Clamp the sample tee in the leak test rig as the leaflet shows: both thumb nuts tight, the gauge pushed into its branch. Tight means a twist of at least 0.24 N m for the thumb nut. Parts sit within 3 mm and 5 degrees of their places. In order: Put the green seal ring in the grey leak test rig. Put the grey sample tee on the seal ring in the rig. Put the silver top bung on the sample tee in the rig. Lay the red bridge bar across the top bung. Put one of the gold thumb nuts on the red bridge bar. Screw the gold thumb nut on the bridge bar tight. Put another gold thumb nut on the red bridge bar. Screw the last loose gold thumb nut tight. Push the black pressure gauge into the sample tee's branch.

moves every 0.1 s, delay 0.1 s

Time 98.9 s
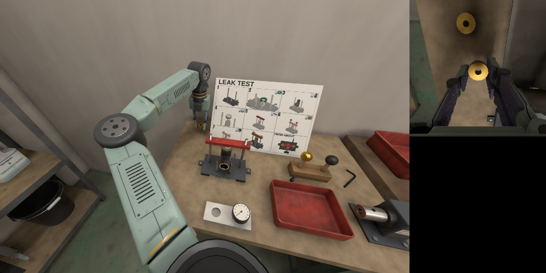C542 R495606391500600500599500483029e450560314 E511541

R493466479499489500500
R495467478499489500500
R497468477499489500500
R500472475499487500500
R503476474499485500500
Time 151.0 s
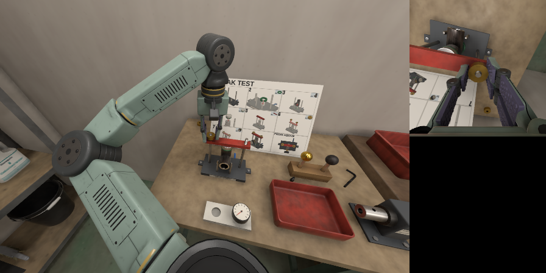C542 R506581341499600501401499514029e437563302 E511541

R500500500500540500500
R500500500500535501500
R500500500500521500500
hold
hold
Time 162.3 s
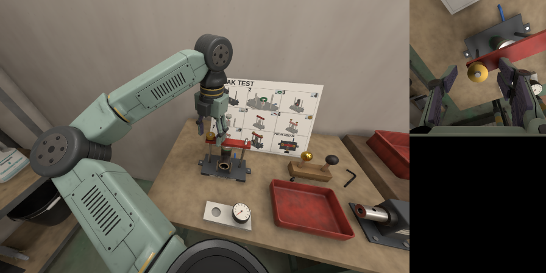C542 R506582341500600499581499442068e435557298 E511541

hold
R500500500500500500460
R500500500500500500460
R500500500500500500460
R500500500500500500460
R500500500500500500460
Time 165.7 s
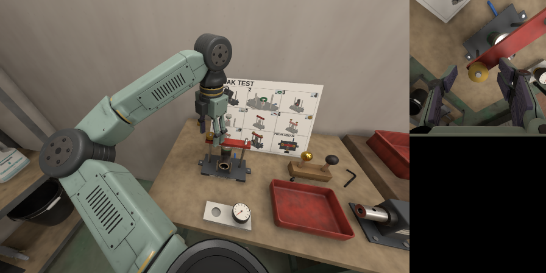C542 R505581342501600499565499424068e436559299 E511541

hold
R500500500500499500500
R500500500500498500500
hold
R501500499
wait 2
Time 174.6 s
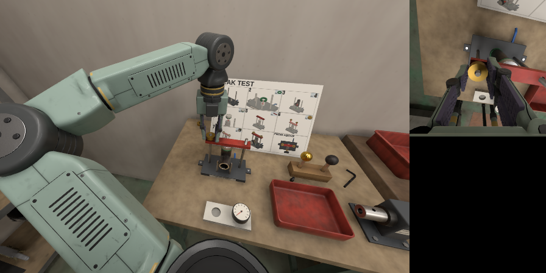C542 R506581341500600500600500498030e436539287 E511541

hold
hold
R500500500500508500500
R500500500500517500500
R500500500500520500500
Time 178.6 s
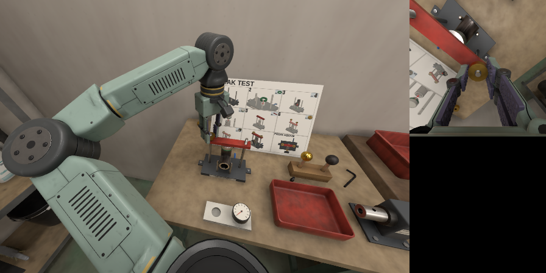C542 R506581342500600500412500453029e435550293 E511541

R501499500500520500500
R501499500500520500500
R501499500500520500500e501503503
R501499499500520500500e501493496
R501499499500520500500
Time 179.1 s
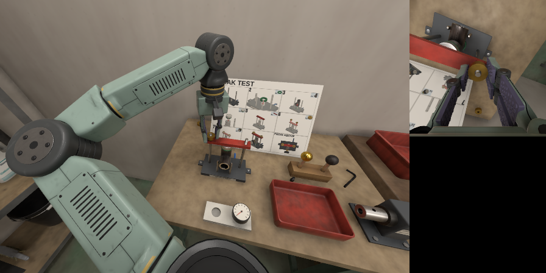C542 R506581341500600500401500488029e435550294 E511541

R501499499500520500500
R501499499500520500500e501501502
R501499499500519500500e501491495
R501499500500512500500
hold
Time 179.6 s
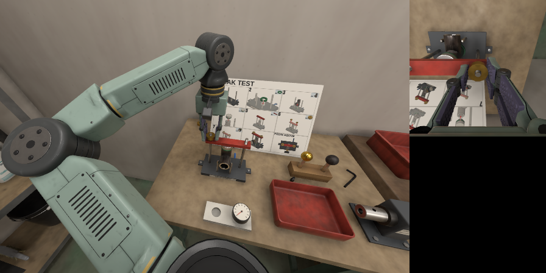C542 R506581341500600500403500526029e435548292 E511541

hold
R501499499500499500514
R501499499500499500511
hold
R499500500
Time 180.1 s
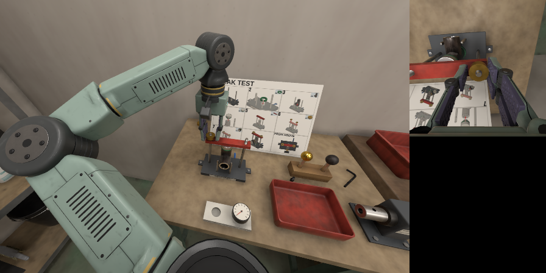C542 R506580341500600500404500527040e435548292 E511541

hold
hold
hold
hold
R500500500500497500500
R500500500500478500500e501486491
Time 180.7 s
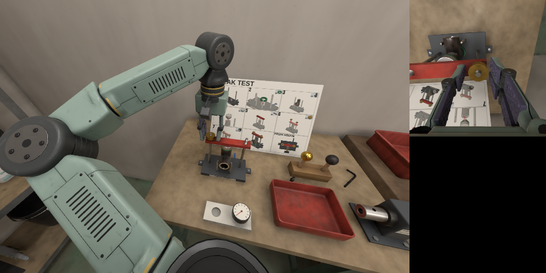C542 R506581341500600500404500527040e435548292 E511541

R500500500500458500500
R500500500500448500500e502482488
R500500500500445500500e502488492
R500500501501446500500e500497498
R500500500501445500500e499503501
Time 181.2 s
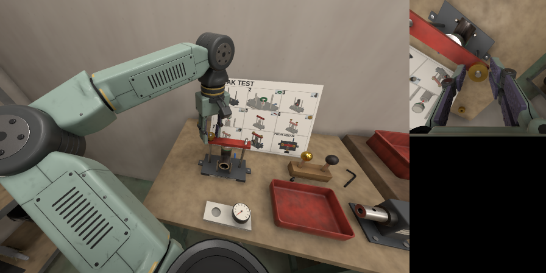C542 R506581341500600500414500449040e436540287 E511541

R500500500500446500500e500500499
R500500500500445500500e500499499
R500499500500445500500e499502501
R500500500500446499500e499499498
R500500500500446500500e500499499
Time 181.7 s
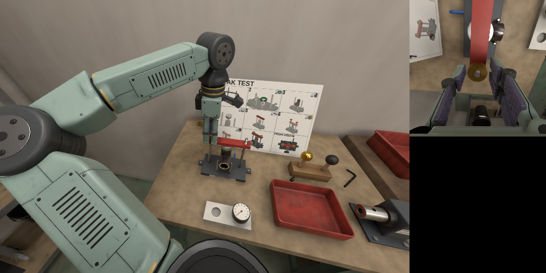C542 R506581341500600500497500400040e436540288 E511541

R500500500500446500500e499502501
R500500500500446500500e500499499
R500500500500446500500e500499499
R500500500501446500500e499502501
R500500500501446500500e500499499
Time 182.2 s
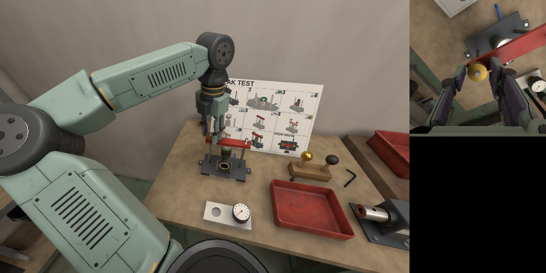C542 R506581341500600500582500443040e436540287 E511541

R500500500500446500500e500499499
R500500500500449500500e500500500
R500500500500468500500
R500500500500488500500e500501501
hold
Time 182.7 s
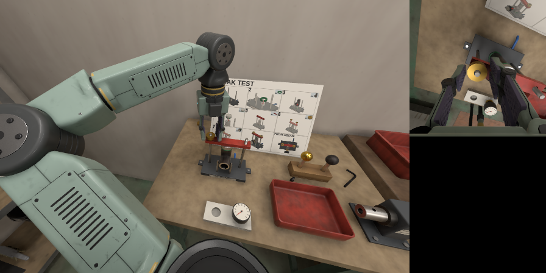C542 R506581341499600500598501518040e437540287 E511541

hold
R500500500500500500460
hold
hold
hold
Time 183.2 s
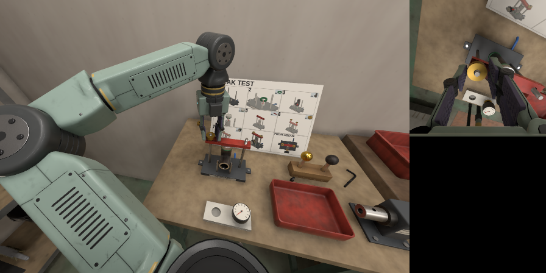C542 R506581341500600500598500519033e436540287 E511541

hold
hold
hold
hold
R501500500500509499500
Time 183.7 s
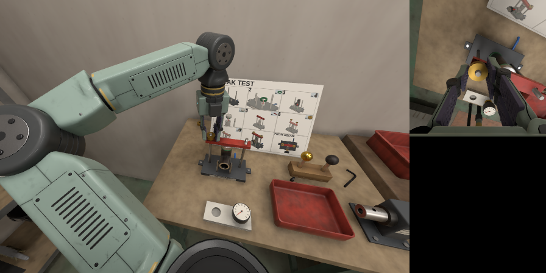C542 R506581341499600500598501519029e436540287 E511541

R501500500500517499500
R501500500500519500500
R501500500500520500500
R501500500500520500500
R501500500500520500500
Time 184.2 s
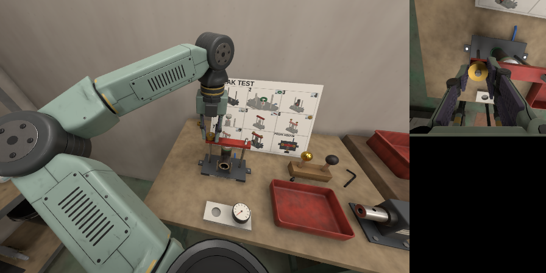C542 R505581341500600500599500490029e436544290 E511541

R501500500500520500500
R501500500500520500500
R502500500500520500500
R502500500500521500500e501501502
R502500500500521500500e501494497
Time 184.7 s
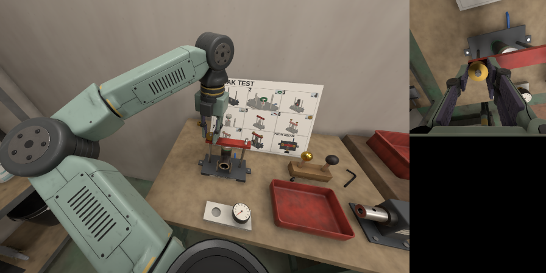C542 R506581341500600500589501455029e435549293 E511541

R501500500500520500500
R501500500500520500500
R502500500500520500500
R502500500500520500500e501495498
R502500500500520500500e500492495
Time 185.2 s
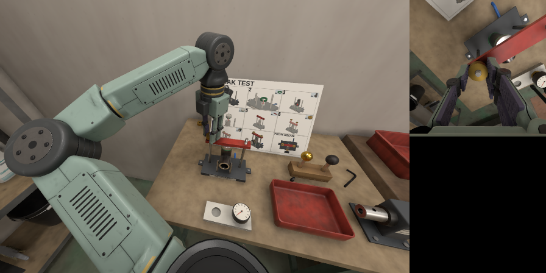C542 R506581341500600500568500426029e435550294 E511541

R501500500500520500500
R501500500500520500500
R502500500500520500500e500504503
R502500500500520500500e500495497
R502500500500520500500
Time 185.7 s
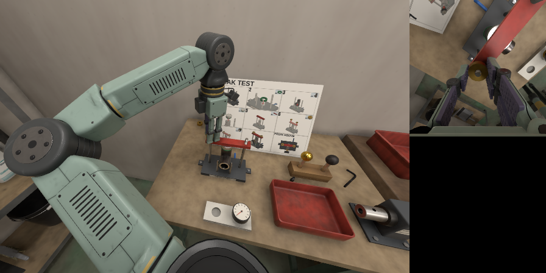C542 R506581342499600500538500407029e435550294 E511541

R501500500500520500500e500502501
R501500500500520500500e500500500
R501500500500520499500e500494496
R501500500500520499500
R502499500500520500500
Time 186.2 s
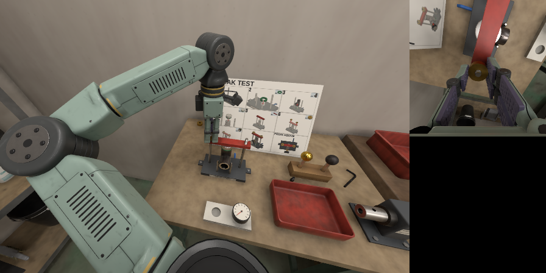C542 R506581342500600500502500400029e435548293 E511541

R502499499500520500500
R502499499500520500500e500498499
R501499499500520499500e500491494
R501499499500520499500
R501499499500520500500
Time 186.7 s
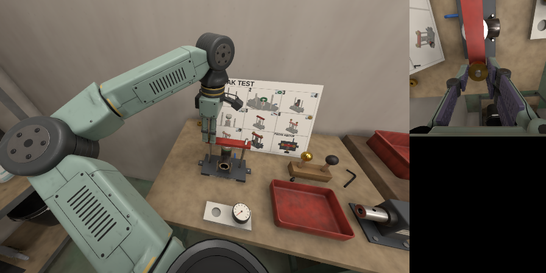C542 R506581342499600500467500406029e435548293 E511541

R501499499500520500500e500506504
R501499499500520500500e500496497
R501499499500520499500e500495496
R501499499500520500500
R501499499500520500500e500504503
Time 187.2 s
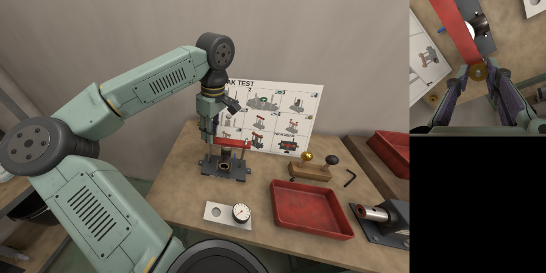C542 R506581342499600501436500423029e435548293 E511541

R501499499499520500500e500496497
R501499499499520499500e500494496
R501499499500519500500
R501499499500519500500
R501499499500520500500e500505503
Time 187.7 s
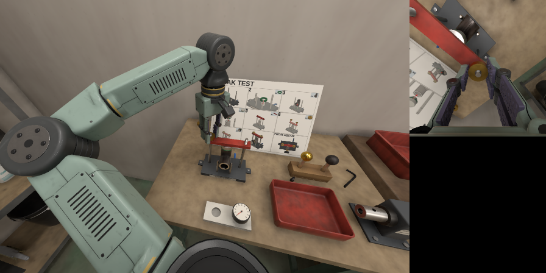C542 R506581342499600501413500450029e435548293 E511541

R501499499499520499500e500494496
R501499499499520500500
R501499499500520500500
R501499499500520500500e500502501
R501499499500520500500e501492495
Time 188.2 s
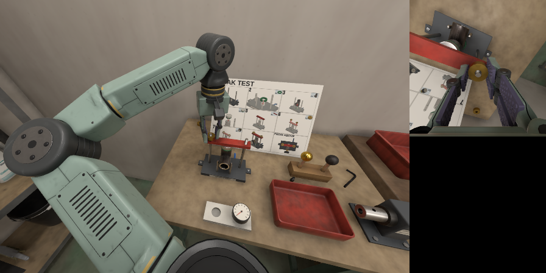C542 R506581341499600501401499485029e435549293 E511541

R501499499500520500500
R501499499500520500500e500503502
R501499500499520500500
R501499500499519500500e500500501
R501499500500511500500
